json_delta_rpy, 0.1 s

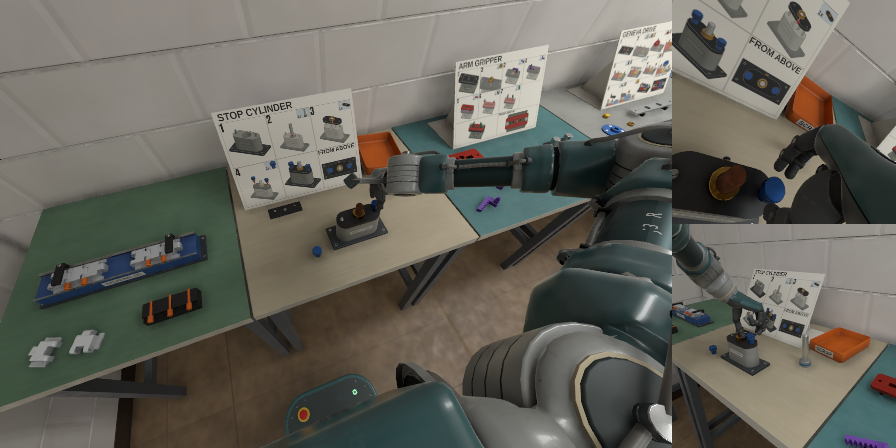R 511 -293 129, 0 0 -100, 96 -29 0, 34, tips 15 22 125, 23 72 126, 6 71 125, -10 40 66, -22 39 60. Base. Head -20 55. Camera 120 -30 670, 54 -19 -82, -34 -94 0

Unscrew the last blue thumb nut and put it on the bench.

{"arm": {"position": {"x": 0.3, "y": -0.3, "z": 0.5}, "rotation": {"roll": 0.1, "pitch": -0.1, "yaw": -11.7}}}
